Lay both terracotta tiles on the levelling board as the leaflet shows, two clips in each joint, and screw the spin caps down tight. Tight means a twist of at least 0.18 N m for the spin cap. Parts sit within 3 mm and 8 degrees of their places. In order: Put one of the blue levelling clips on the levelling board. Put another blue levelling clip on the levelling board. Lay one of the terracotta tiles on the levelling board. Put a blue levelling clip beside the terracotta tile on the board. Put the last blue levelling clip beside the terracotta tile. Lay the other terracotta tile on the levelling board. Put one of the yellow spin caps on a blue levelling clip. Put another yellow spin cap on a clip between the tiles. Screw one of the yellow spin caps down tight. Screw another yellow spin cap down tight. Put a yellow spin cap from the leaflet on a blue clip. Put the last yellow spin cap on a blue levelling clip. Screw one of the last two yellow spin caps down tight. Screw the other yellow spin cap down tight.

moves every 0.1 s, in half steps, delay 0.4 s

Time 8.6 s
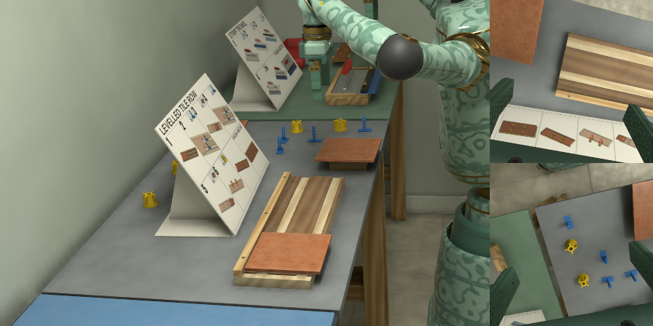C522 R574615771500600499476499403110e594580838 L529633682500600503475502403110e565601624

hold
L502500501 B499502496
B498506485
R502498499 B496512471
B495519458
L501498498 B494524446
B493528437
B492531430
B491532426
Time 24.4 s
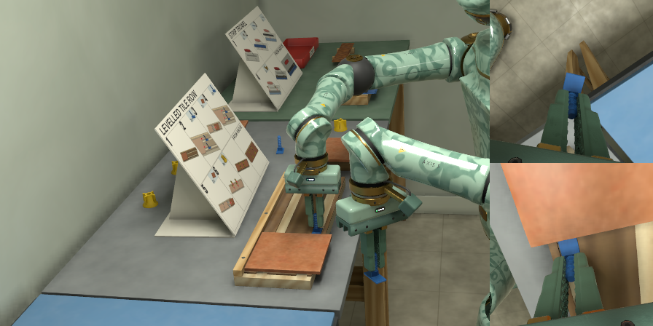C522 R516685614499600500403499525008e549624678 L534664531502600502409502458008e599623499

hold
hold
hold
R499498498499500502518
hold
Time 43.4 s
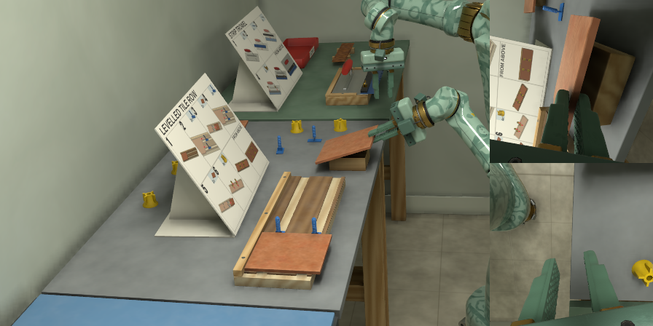C522 R577664757499600500400499499026e589614829 L561676713412539526538592490007e645694652

L462482397502496509500e508480417
L462492397502496507500e516480419
L461494394502498507500e519478422
L463498395502498507500e524476428
L465502393500498506500e529476433
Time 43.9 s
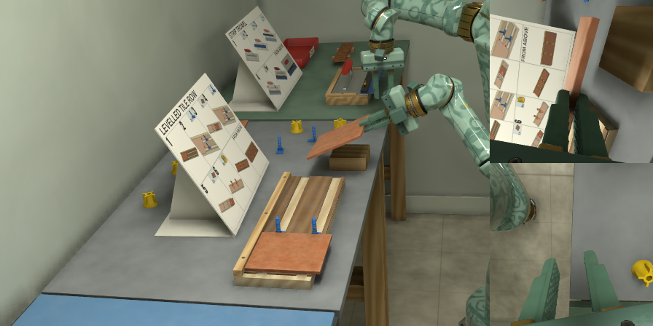C522 R577664757499600500400499499026e589613829 L554664698412538526537592490007e639688643

L465506395500496506500e528474442
L465510395500496506500e526474447
L467514396500498506500
L466518398502498507500
L468522400
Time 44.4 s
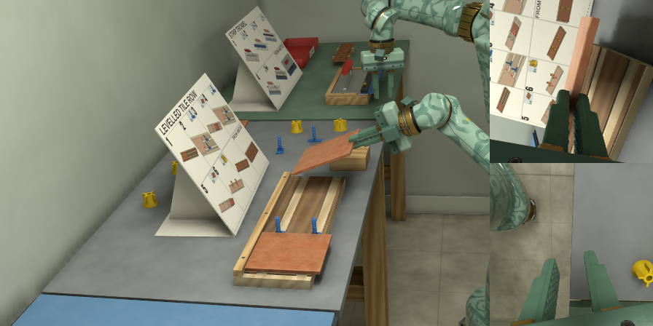C522 R577664757499600500400499499026e589614829 L544664670410534526533594492007e644682622

L471528410501496504500
L478526428501498504500
L484524449501498504500
L493512475
L500504494
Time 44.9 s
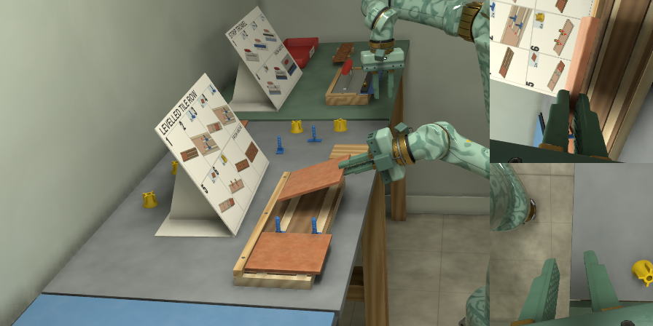C522 R577664757499600500400499499026e589613829 L534669642408529525529596493007e650674610

hold
hold
hold
L502496501501500504500
L500504500
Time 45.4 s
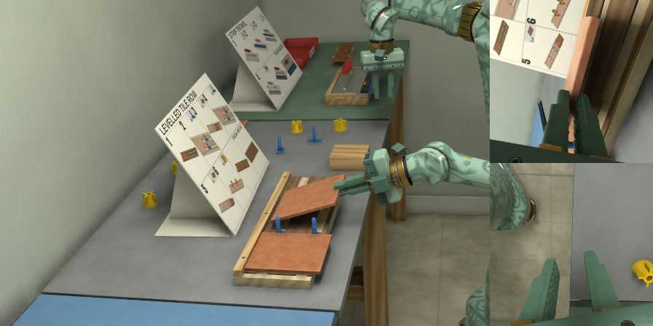C522 R577664757499600500400499499026e589613829 L530674630407528524527596494007e650672607

L497518497
L495528496
L497532497
L498532499
L501536498
L501542498
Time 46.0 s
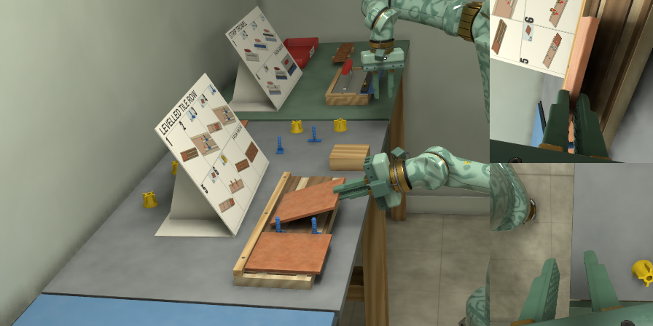C522 R577664757499600500400499499026e589613829 L530676630407527524526596494007e651672608

L501546498
L496538501498500493515
L491524502498502493495
L487510502500502494491
L487504502499500496486
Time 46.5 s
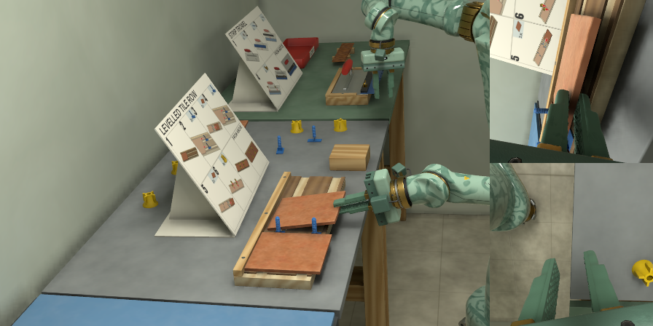C522 R578664757499600500400499499026e589613829 L529685629406523524523597495008e652675609

L491500503
L495498503
hold
hold
hold
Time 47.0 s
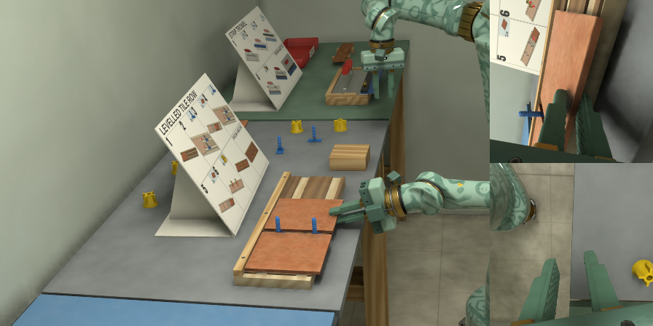C522 R578664757499600500400499499026e589613829 L527690630407526524526597494012e649675610

hold
L496500501500500500512
hold
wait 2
L507496498
L520492496
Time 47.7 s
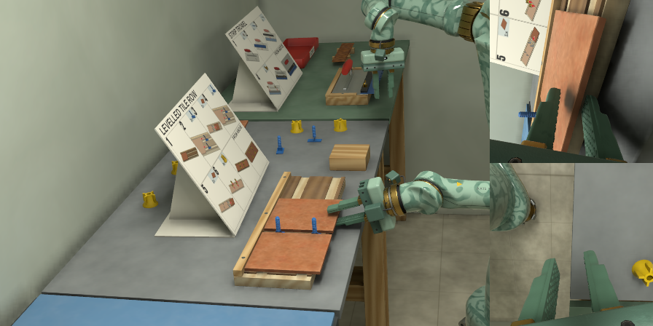C522 R578664757499600500400499499026e589613829 L526690630407526524526596494024e649675611

L530490492
L530490492
L525490499
L519484512
L516480530
L517476549
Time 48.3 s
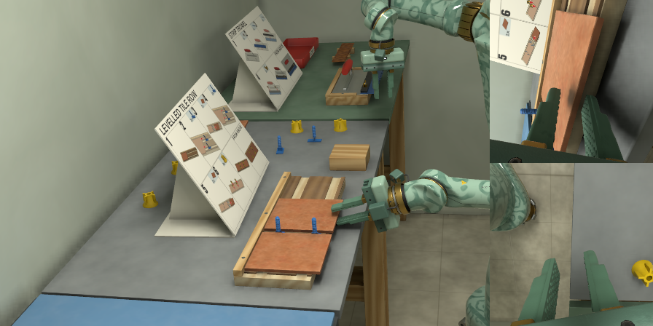C522 R578664757499600500400499499026e589613829 L529689629407527524526596494024e652675609

L514476563
L510474572499500498500
L493476571498500493500
L468486564497500489500
L446494553496500486500
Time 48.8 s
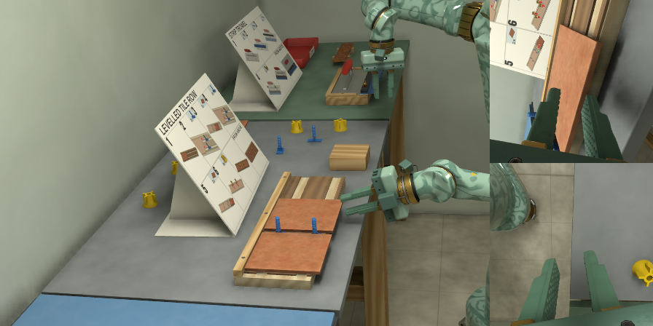C522 R578664757499600500400499499026e589613829 L535685635407527524526596494024e656678610

L436504545494500484500
L441504535496500484500
L455502524497500489500
L473502515498500493500
hold
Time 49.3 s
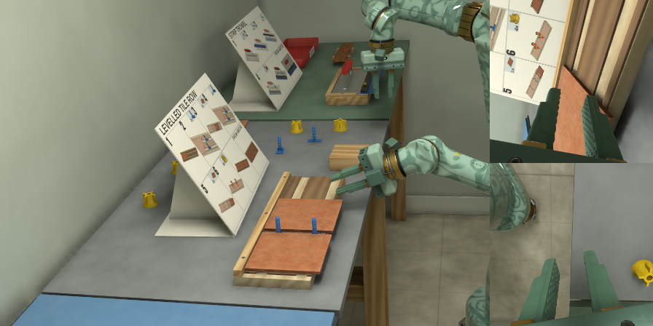C522 R578664757499600500400499499026e589613829 L531680650408533524532595492024e645682621

L498498499
hold
hold
L505510497
L506520494
